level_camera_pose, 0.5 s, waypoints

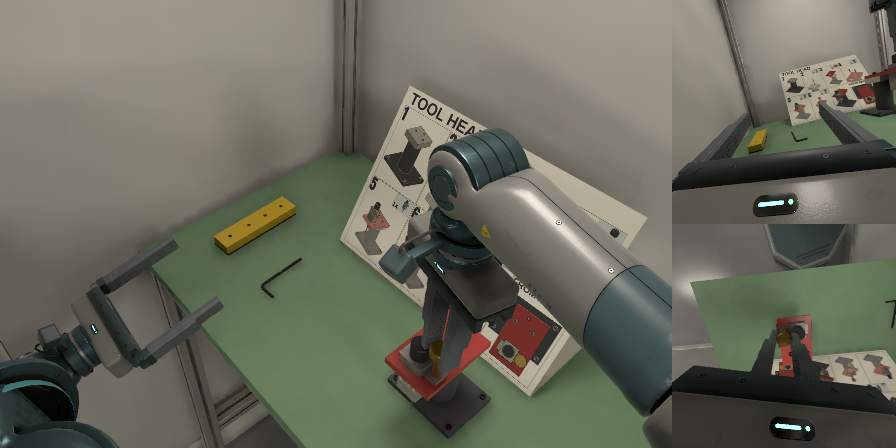R 123 595 418, -1 100 -1, -44 0 90, 26. L -220 689 619, 78 -23 58, 61 10 -79, 128. Base. Camera 788, 0 69 73, 100 0 0
R531649354499600499456500590026 L445672405578477558561510421128 B500500500

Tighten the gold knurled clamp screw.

R531648354500600499568501574000 L445672405578477558561509421128
